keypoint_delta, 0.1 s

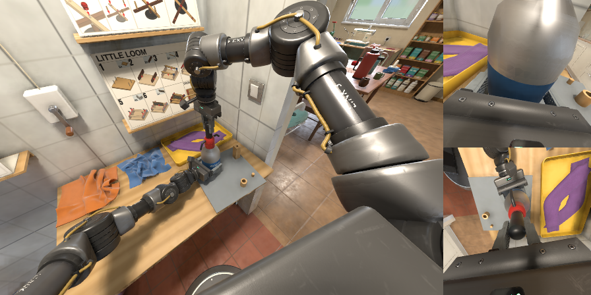R -55 380 499, 0 100 0, -69 0 73, 29. L -47 603 508, 64 17 75, 76 0 -65, 92. Base. Head -22 45. Camera 668, 0 70 71, 100 0 0

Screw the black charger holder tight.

R500502500490500499510500502 L500501501491500507509500492 B500500500 E499500
